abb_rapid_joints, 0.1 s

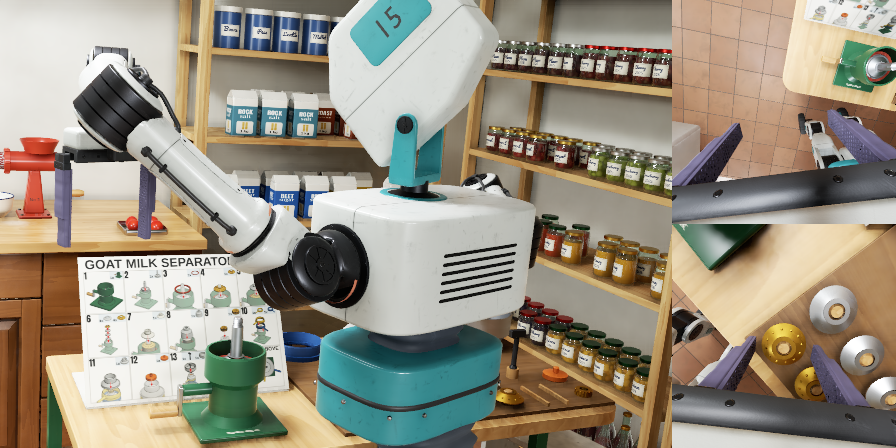R joints 98 47 -126 127 -105 62 56, 330 -196 847, 0 0 -100, 44 -90 0, 82. L joints -25 135 42 93 -49 94 -149, 426 310 1208, 0 0 -100, 0 -100 0, 128. Torso joints 407. Base. Camera -799 1010 1530, 70 -69 -20, -69 -72 8
T_ROB_R: MoveAbsJ [97.5,46.8,-126.1,126.8,-105.3,62.3,56.1], vmax, fine, tool0;
T_ROB_R: g_MoveTo 82.3;
T_ROB_L: MoveAbsJ [-25.2,135.4,41.6,93.1,-49.4,93.9,-149.3], vmax, fine, tool0;
T_ROB_L: g_MoveTo 128.0;
Set_torso [406.6];
Set_base [0.0,0.0,0.0];

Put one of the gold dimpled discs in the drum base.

T_ROB_R: MoveAbsJ [93.3,47.0,-124.4,125.5,-108.3,62.7,56.2], vmax, fine, tool0;
T_ROB_L: MoveAbsJ [-25.2,135.3,41.5,93.3,-49.5,93.8,-149.2], vmax, fine, tool0;
Set_torso [407.8];
